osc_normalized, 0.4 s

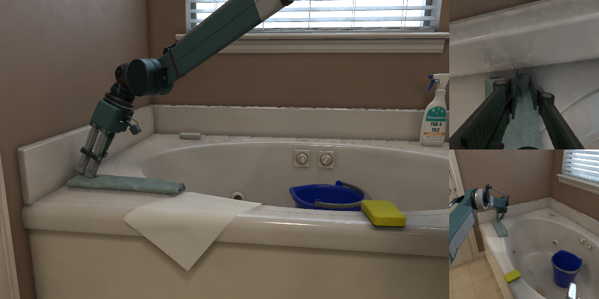R 1251 353 534, 21 38 -90, 61 -77 -19, 24. Camera 129 692 847, 78 -59 -23, -60 -80 0

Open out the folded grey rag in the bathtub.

[-0.033, 0.043, 0.054, 0.006, 0.008, 0.003, 0.90]
